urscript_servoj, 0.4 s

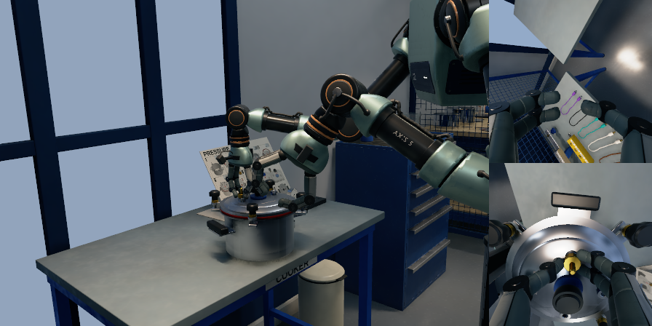R joints 35 -6 66 -5 -101 41, 597 -189 197, 0 -1 -100, 78 -62 0, 16, tips 0 -17 145, 12 17 146, -12 16 146. L joints -12 28 141 19 -90 21, 438 282 319, 58 0 -81, -81 0 -58, 25, tips 0 22 130, 12 -20 131, -12 -20 130. Torso joints 943. Base. Camera 322 1064 556, 20 -96 -20, -98 -20 -4
servoj([0.6186, -0.1039, 1.1475, -0.0923, -1.7683, 0.7140]) # right
rq_move(223) # right
set_thumb([0.000, -0.017, 0.145]) # right
set_index([0.012, 0.017, 0.146]) # right
set_middle([-0.012, 0.016, 0.146]) # right
servoj([-0.2049, 0.4894, 2.4639, 0.3262, -1.5739, 0.3731]) # left
rq_move(205) # left
set_thumb([0.000, 0.022, 0.130]) # left
set_index([0.012, -0.020, 0.131]) # left
set_middle([-0.012, -0.020, 0.130]) # left
set_torso([0.943])
set_base([0.000, 0.000, 0.0000])

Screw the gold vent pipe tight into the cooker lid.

servoj([0.6277, -0.1032, 1.1329, -0.0860, -1.7626, 1.4707]) # right
rq_move(253) # right
set_thumb([0.000, -0.008, 0.141]) # right
set_index([0.012, 0.009, 0.144]) # right
set_middle([-0.012, 0.009, 0.144]) # right
servoj([-0.2047, 0.4900, 2.4627, 0.3268, -1.5730, 0.3731]) # left
set_index([0.012, -0.021, 0.130]) # left
set_base([0.000, 0.000, 0.0002])
